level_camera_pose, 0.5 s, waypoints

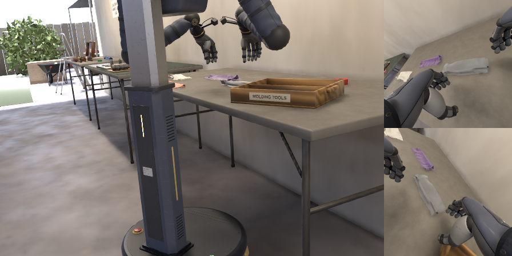R 244 134 1715, -7 100 4, 47 0 88, 55, tips 15 12 124, 21 82 125, 4 82 125, -13 83 122, -27 85 110. L 81 135 1800, 7 100 -4, -48 0 -88, 56, tips 15 -11 124, 21 -82 125, 4 -82 125, -13 -83 122, -27 -85 109. Base. Camera 1086, -2 25 97, 100 8 0
R561534679493600504547500588055t500500500i500500500m500500500r500500500l500500500 L520534700507600496452500412056t500500500i500500500m500500500r500500500l500500500 B500500500

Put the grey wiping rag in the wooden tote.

R566547702498600506585499552053t500502500i500499500m500499500l500498500 L541548743505600495414501448054t500499500i500501500m500501500r500501500l500502500
